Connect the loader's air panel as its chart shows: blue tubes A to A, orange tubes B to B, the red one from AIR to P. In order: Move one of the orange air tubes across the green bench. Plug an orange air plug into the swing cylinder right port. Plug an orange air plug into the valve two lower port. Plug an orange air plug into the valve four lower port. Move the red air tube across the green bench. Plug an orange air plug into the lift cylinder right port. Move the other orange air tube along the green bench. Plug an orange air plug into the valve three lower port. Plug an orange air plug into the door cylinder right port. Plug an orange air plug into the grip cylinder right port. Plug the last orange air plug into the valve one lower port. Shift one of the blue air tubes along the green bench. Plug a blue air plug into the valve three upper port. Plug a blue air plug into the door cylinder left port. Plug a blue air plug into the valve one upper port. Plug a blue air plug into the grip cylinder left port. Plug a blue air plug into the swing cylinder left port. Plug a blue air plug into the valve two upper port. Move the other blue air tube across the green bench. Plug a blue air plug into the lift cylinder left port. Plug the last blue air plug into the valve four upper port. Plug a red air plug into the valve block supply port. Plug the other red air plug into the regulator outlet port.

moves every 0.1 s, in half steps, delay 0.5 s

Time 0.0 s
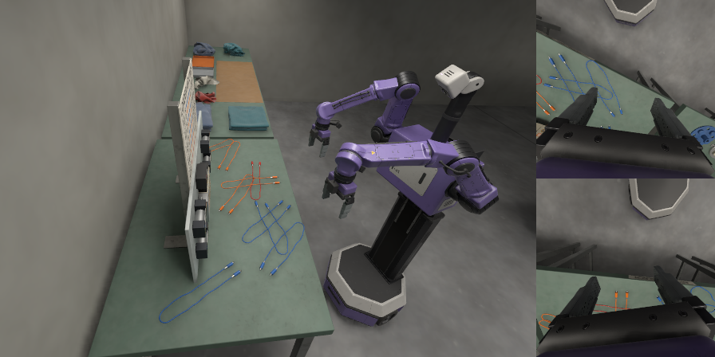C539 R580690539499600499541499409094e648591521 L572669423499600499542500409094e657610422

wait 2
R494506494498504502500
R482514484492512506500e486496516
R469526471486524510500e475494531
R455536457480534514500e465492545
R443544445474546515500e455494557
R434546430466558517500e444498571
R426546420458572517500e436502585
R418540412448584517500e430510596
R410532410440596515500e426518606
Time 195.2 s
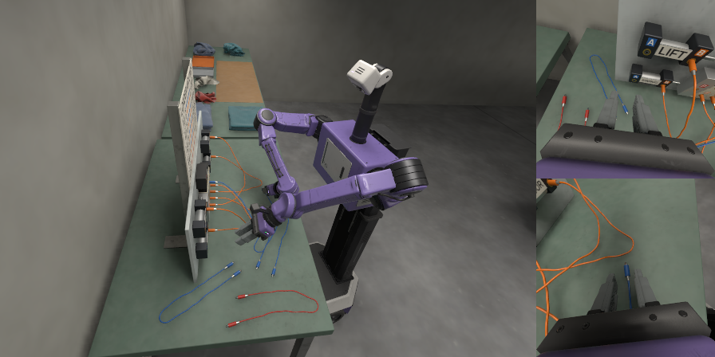C539 R518725505465567565589501547029e509648535 L491687394427568491488500599029e599605388

R500512504500500500472
hold
R498502499
hold
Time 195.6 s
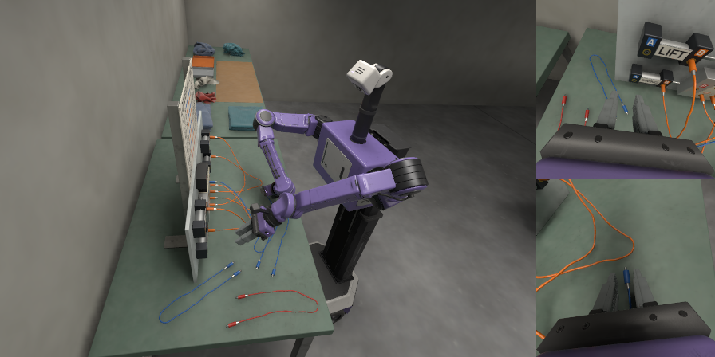C539 R516731510466567566589501546029e508653539 L491687395427568491488500599029e599605388

hold
hold
R498500499
R500482500
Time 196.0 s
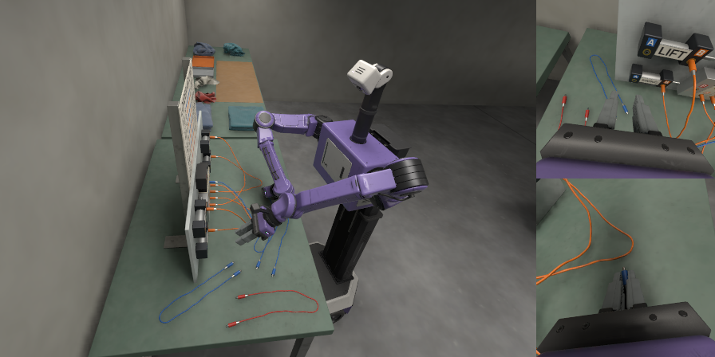C539 R516733511466567566589501546011e508654540 L491687394427568491488500599029e599605388

R500460500498498499500
R497428503496494498500
R492404508495486496500
R481386514492474494500
R471376518489462491500
R460378522487452490500
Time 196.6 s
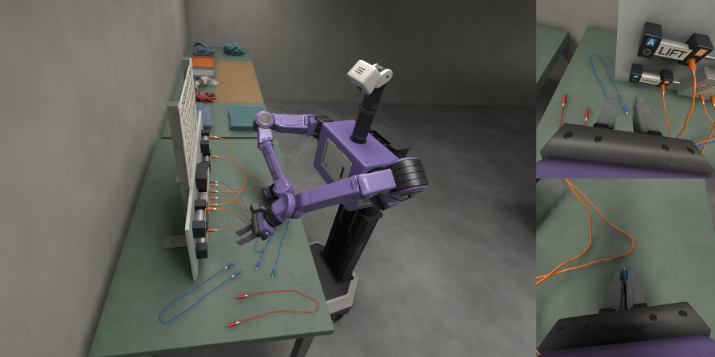C539 R516732511466567566589501546011e508652540 L491687394427568491488500599029e599605388

R452388526488446488500
R451414525492448492500
R451440519495456496500
R448464506498464499500
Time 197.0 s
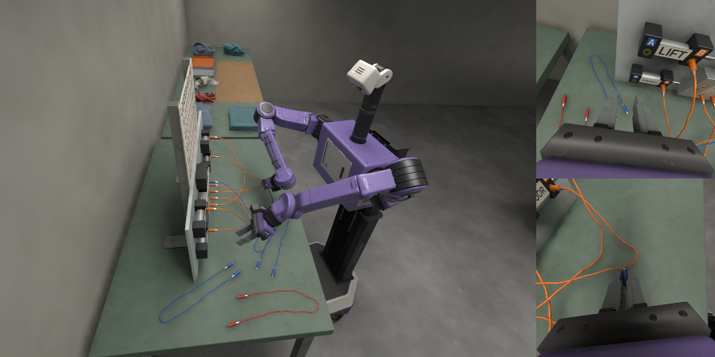C539 R514717512462571559584500554011e510639551 L491687394427568491488500599029e599605388

R444478494500472500500
R438490487502474501500
R435500490502476501500
R426508500501470503500
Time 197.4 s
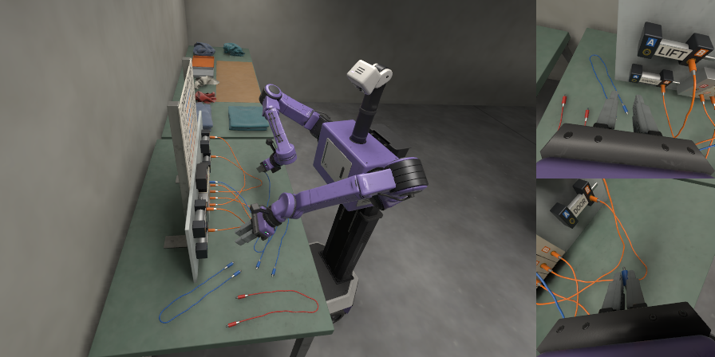C539 R505700516451577541565500576011e517630570 L491687395427568491488500599029e599605388

R417514511500464504500
R416518524500458506500
R420520531501454507500
R432520539501454509500
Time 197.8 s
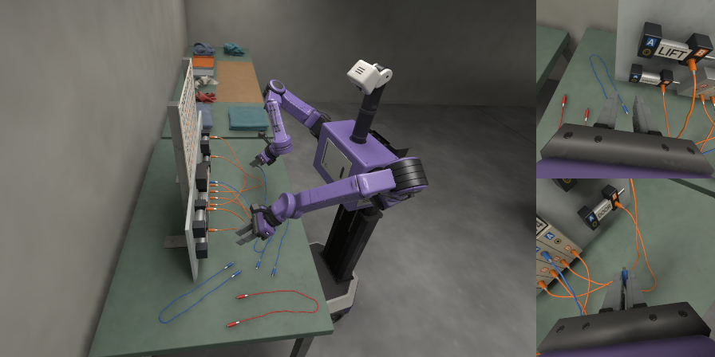C539 R496696515445577533551500586011e520630576 L491687394427568491488500599029e600605388

R442516541502456512500
R454514542501460513500
R460516538501462513500
R457520530499468513500
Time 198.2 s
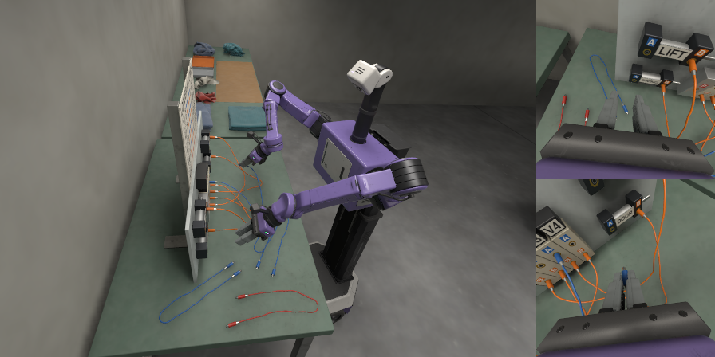C539 R482698517439576521533500594011e523636586 L491687394427568491488500599029e600605388

R448526521501472509500
R434538512500476506500
R426548506500480504500
R432552502498486504500
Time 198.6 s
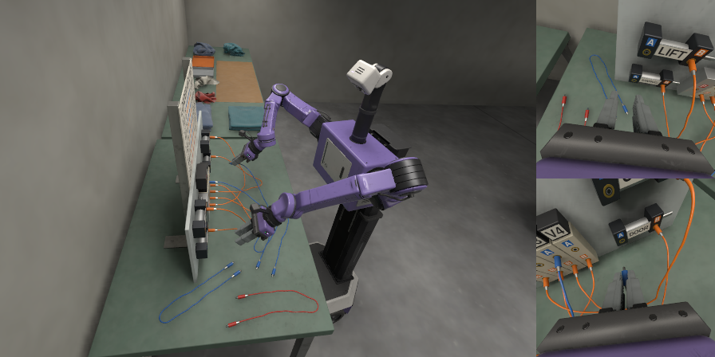C539 R472701523431572506509500600011e531645600 L491687395427568491488500599029e599605388

R445544496
R467528497
hold
hold
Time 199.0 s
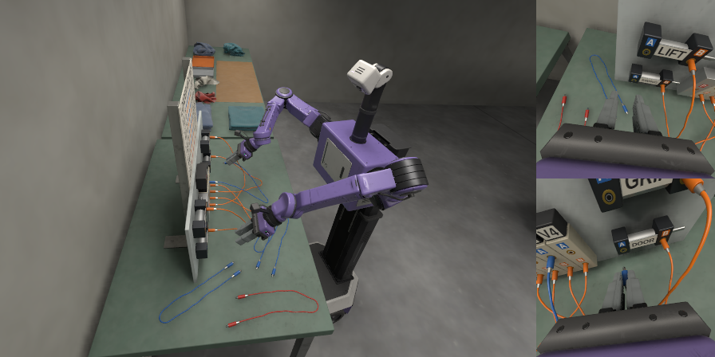C539 R462705527427569495493500600011e535650604 L491687395427568491488500599029e600605388

hold
hold
R492500499
R486500498
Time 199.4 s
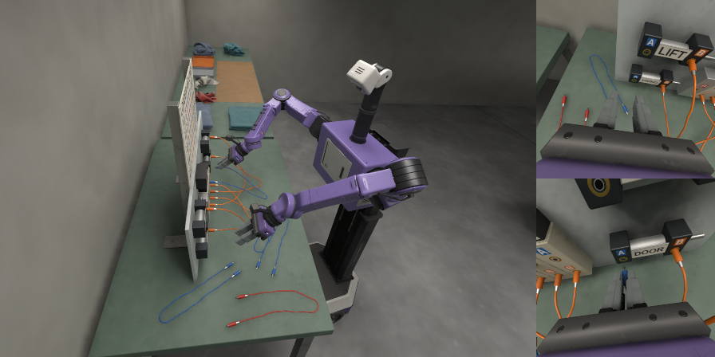C539 R454712526427568491488500599011e532650602 L491687395427568491488500599029e599605388

R479500498
R480500496
R477500497
R477500497
